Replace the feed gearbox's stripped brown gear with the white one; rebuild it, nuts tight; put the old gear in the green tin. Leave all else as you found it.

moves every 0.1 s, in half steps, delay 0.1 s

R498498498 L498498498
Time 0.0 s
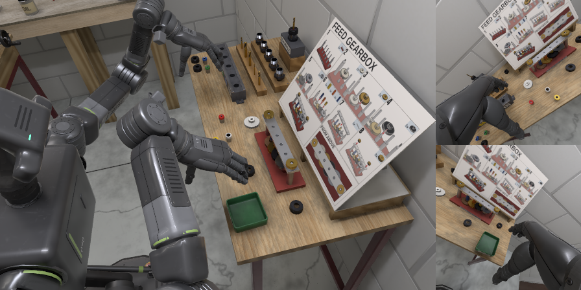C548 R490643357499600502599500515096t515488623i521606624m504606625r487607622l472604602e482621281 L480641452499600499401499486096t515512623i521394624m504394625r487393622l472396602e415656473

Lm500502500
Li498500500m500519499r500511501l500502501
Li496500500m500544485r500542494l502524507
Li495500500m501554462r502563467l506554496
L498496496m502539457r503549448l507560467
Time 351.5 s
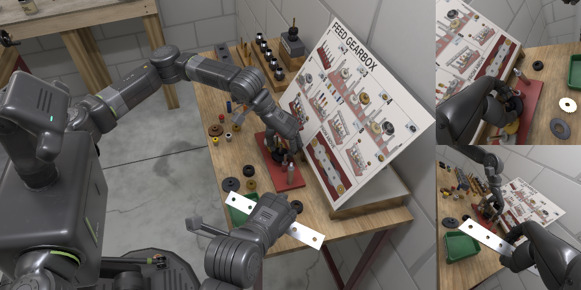C548 R519661339518593532551463578027t516525624i524566626m507567625r490543556l478542551e467640234 L533677399499600500412499547031t515476624i524430625m506430625r490459565l478460558e452640463

L498474502l501501501
L498464500
L496450498
L490438497
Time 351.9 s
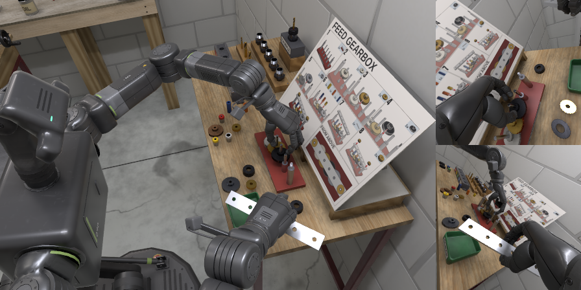C548 R519661339518593532551463578027t516525624i524566626m506567625r490543556l478542551e467640234 L533672399499600500412499547031t515476624i524430625m506430625r490460566l479461559e453638463

L473440492
L448460480500498500500e487476509
L432478473e481482516
L426490472e479488518
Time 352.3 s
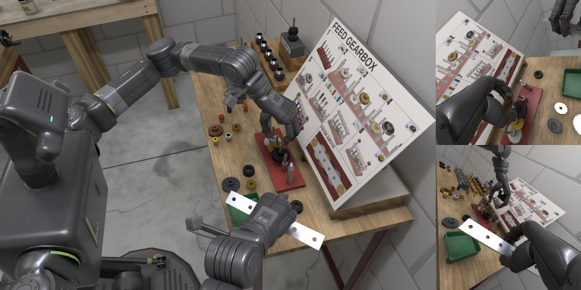C548 R520661339518593532551463578027t516525624i524566626m506567625r490543556l478542551e467640234 L528661397499600500411499546031t515476624i524430625m506430625r490460566l479461559e451633463

L424496472
L421496470
L421496468
L419500470500498500500
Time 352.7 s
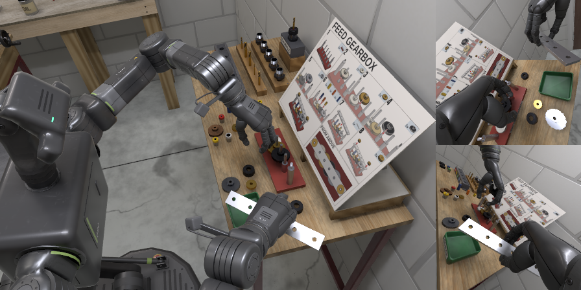C548 R519661339518593532551463578027t516525624i524566626m506567625r490543556l478542551e467640234 L512659390499600500411499546031t515476624i524430625m506430625r490460566l479461559e447631467

L428516474
L444538478e493506507
L465558489e495518508
L484566497498500502500e497528508
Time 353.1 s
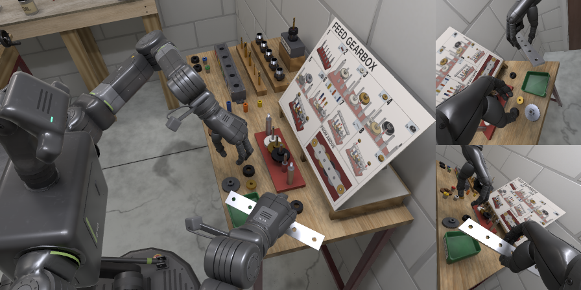C548 R519661339518593532551463578027t516525624i524566626m506567625r490543556l478542551e467640234 L497664384500600500411500545031t515476624i524430625m506430625r490460566l479461559e445631469

L496566500
L500552500
L498538500
L496524500
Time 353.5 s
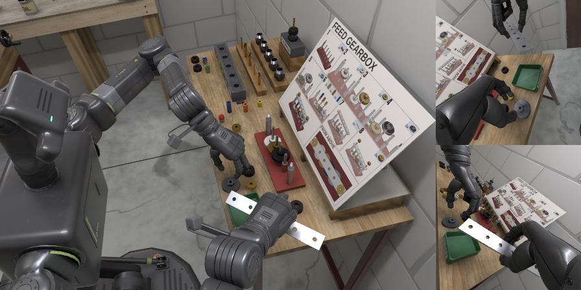C548 R520661339518593532551463578027t516525624i524566626m506567625r490543556l478542551e467640234 L496677383498600499411499545031t515476624i524430625m506430625r490460566l479461559e444637470

L498512500
L498504500
hold
hold
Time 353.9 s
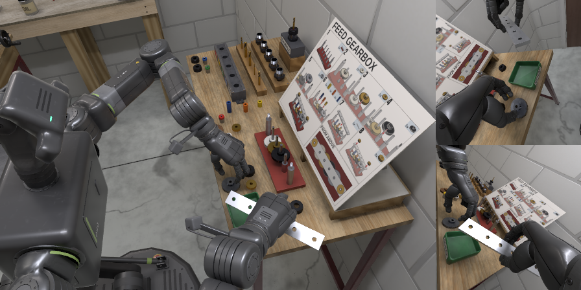C548 R519661339518593532551463578027t516525624i524566626m506567625r490543556l478542551e467640234 L496681383499600499411499545031t515476624i524430625m506430625r490460566l479461559e444639470

hold
L498504500
L498510500
L498516500
L498520500
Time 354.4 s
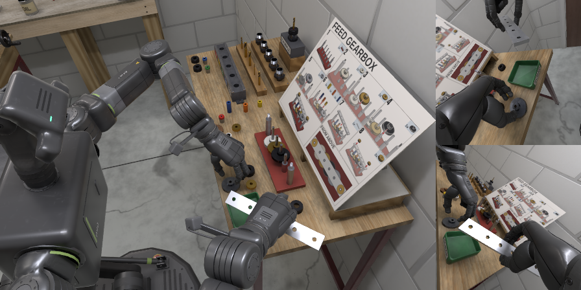C548 R519661339518593532551463578027t516525624i524566626m506567625r490543556l478542551e467640234 L496682383499600499411499545031t515476624i524430625m506430625r490460566l479461559e444640470

L496522500
L496522500
L496518500
L498512500
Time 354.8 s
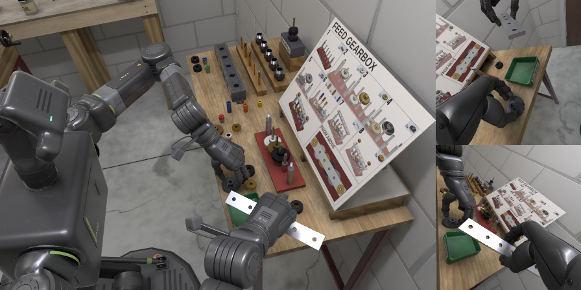C548 R519661339518593532551463578027t516525624i524566626m506567625r490543556l478542551e467640234 L495687383498600500411499545031t515476624i524430625m506430625r490460566l479461559e444643470

hold
hold
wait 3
Lt500495500i500505500m500505500
hold
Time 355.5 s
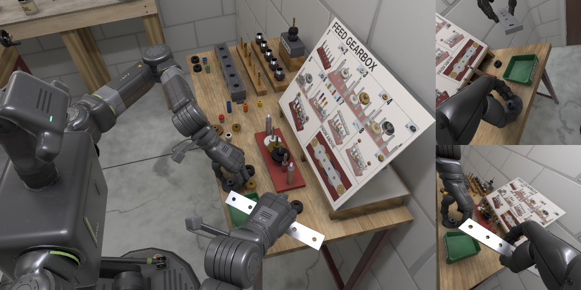C548 R519661339518593532551463578027t516525624i524566626m506567625r490543556l478542551e467640234 L495689383499600499411499545031t515476624i524430625m506430625r490460566l479461559e444644470

Lt500495500i499505500m500505500
Lt500496500i499505500m500505500
Lt500496500i500505500m500505500
Lt500496500i500505500m500505500
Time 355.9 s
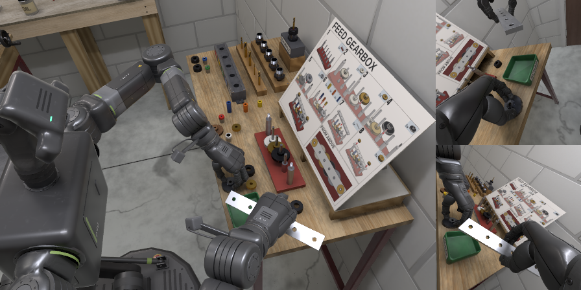C548 R519661339518593532551463578027t516525624i524566626m506567625r490543556l478542551e467640234 L495689383499600499411499545019t515470624i523436626m506437625r490460566l479461559e444644470

Lt500496500i500506500m500500499
Lt500501500i500506500m500499500
Lt500497499i500502499m500502499
Lt501492498i499503498m500505499r500500499l500500499
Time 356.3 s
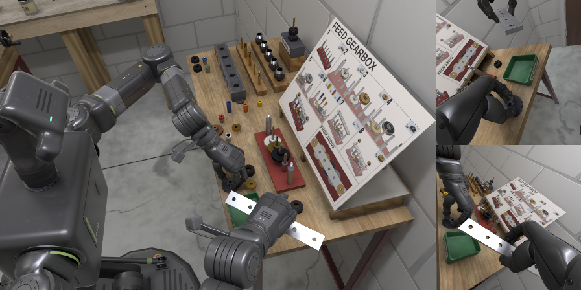C548 R519661339518593532551463578027t516525624i524566626m506567625r490543556l478542551e467640234 L495689383499600499411499545014t515469625i524442626m506438625r490460566l479461559e444643470

Rt502525492i498487496 Lt501491498r500500497l500500497
hold
Lt501491497i499503499m500505498r500500497l501500497
L500498500t501489497i499504499r500500497
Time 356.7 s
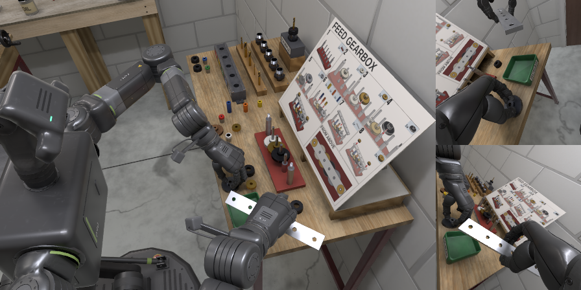C548 R519661339518593532551463578026t516525624i524566626m506567625r490543556l478542551e467640234 L495689383499600499411499545012t515468624i524442625m506439625r490460564l479461557e444644470

Ll501499498
Lt501490497r500500497l500500498
Ll500500498
L498496500r500499497l500500498
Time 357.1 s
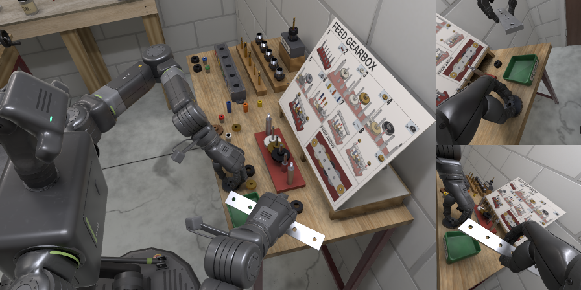C548 R519661339518593532551463578026t516525624i524566626m506567625r490543556l478542551e467640234 L495689383499600500411499545011t515467624i523442625m507440625r490460561l479460555e444644470

L498494500
L498488498
L496482498m499506498r499499498l500499499
L496482500
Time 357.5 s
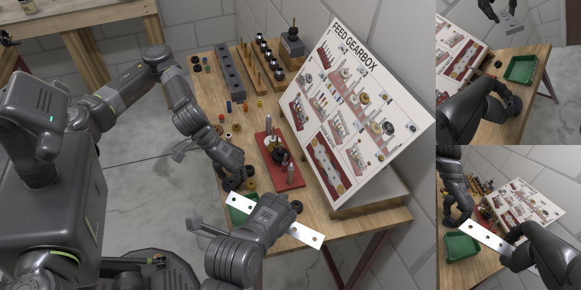C548 R520661339518593532551463578026t516525624i524566626m506567625r490543556l478542551e467640234 L495688383499600499411499545011t515467624i523442626m507439625r490459558l479461552e445643470

L498484500
L498482500t500489497i499505498r500498499l500499499e500484498
L498476500t501488496i499506498m500507497
L498466500t501486496i499507498m500508497l500499500
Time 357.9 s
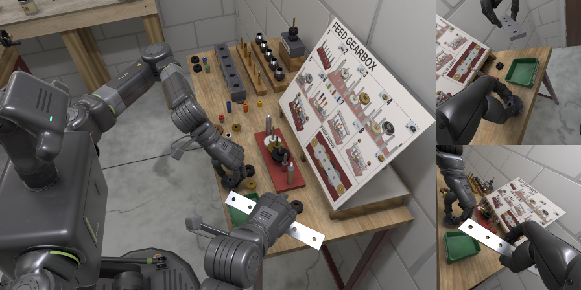C548 R519661339518593532551463578026t516525624i524566626m506567625r490543556l478542551e467640234 L495685383499600499411499545011t515467624i523442625m506440626r490458556l478459551e444641470

L498458500
L498450500
L498442498m499508496
L498440500
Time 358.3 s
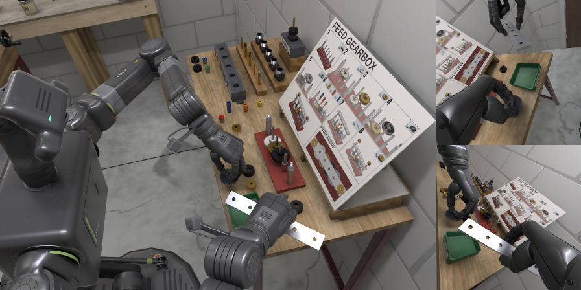C548 R519661339518593532551463578026t516525624i524566626m506567625r490543556l478542551e467640234 L495677383499600499411499545011t515467624i524442626m506440626r490457556l478458551e444637470

L498436500
L506438502
L516442503
L533456505e507476487
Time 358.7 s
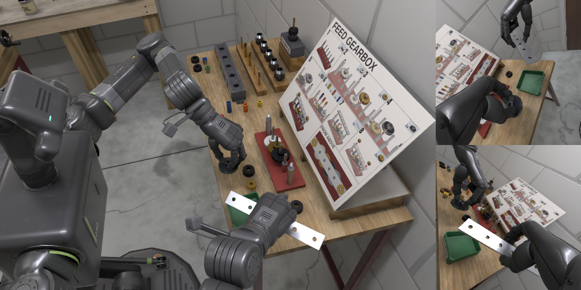C548 R519661339518593532551463578026t516525624i524566626m506567625r490543556l478542551e467640234 L496664383499600499411499545011t515467624i524443626m506440625r490457556l478458551e445631468

L547474510e511488487
L555488512e515500487
L557496511
L557498511
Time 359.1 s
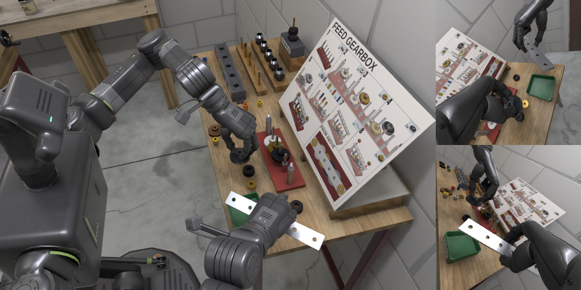C548 R519661339518593532551463578026t516525624i524566626m506567625r490543556l478542551e467640234 L505658385498600500411498545011t515467624i524443626m506440625r490457556l478458551e447629466

L557502513
L559498513
L559496511t500486496i499506498
L557496511
